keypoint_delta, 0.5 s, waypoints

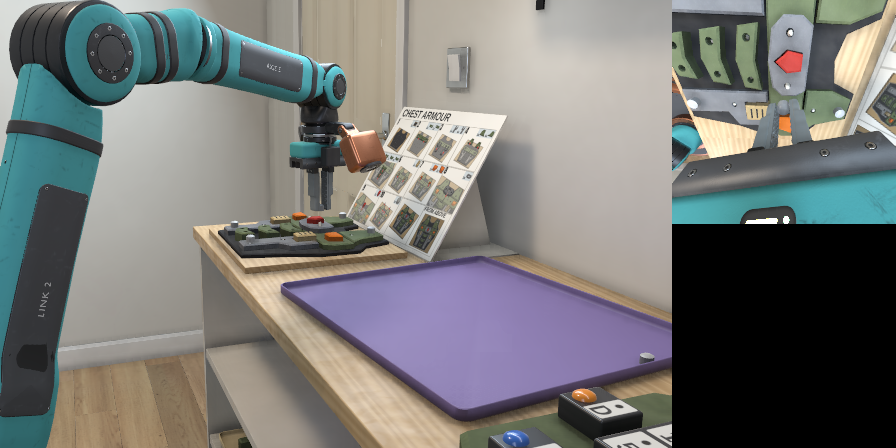R -30 240 1327, 0 100 -1, 81 0 58, 15. Base. Camera 333, 0 21 98, 100 0 0

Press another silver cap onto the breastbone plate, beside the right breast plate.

R497517513506500506492500497 B500500500
